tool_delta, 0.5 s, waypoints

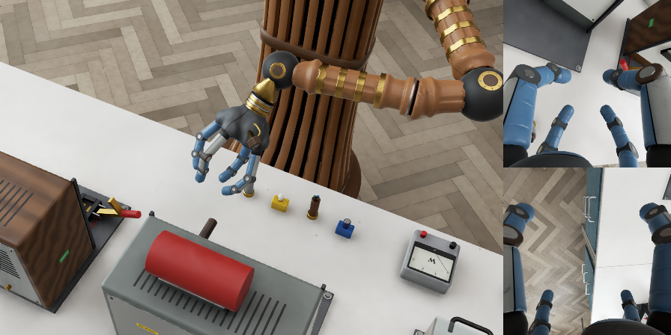R -502 887 1388, -6 99 -14, -92 -11 -37, 195, tips 0 -110 179, 109 0 179, 0 109 179, -109 0 179. L -33 1065 824, -49 75 -45, -52 -66 -53, 73, tips 0 46 179, 47 0 179, 0 -47 179, -47 0 179. Camera 2119, 4 78 62, 100 -5 0

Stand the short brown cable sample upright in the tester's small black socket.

R501500500500500500500 L609379400512502555501t500500500i500500500m500500500r500500500
